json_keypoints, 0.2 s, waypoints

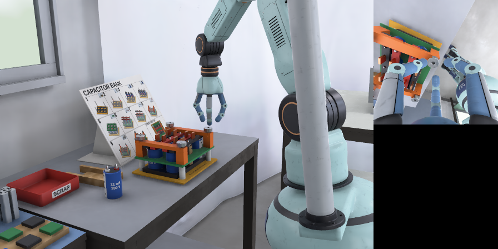R 353 -212 161, 0 0 -100, -99 12 0, 41, tips 0 -28 147, 25 14 147, -25 14 147. Base. Camera -218 948 493, 48 -84 -26, -87 -49 -2
{"arm": {"points": [352.5, -213.1, 280.7, 382.6, -216.0, 160.7, 322.4, -209.0, 160.7], "thumb": [0.0, -28.3, 146.5], "index": [24.6, 14.1, 146.7], "middle": [-24.6, 14.1, 146.7]}, "base": [0.0, 0.0, 0.000]}

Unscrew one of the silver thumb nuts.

{"arm": {"points": [355.7, -207.9, 278.7, 386.8, -214.8, 158.9, 326.2, -201.2, 158.5], "thumb": [0.0, -28.7, 146.6], "index": [25.5, 14.5, 146.9], "middle": [-25.5, 14.6, 146.8]}, "base": [-0.1, 0.0, 0.000]}
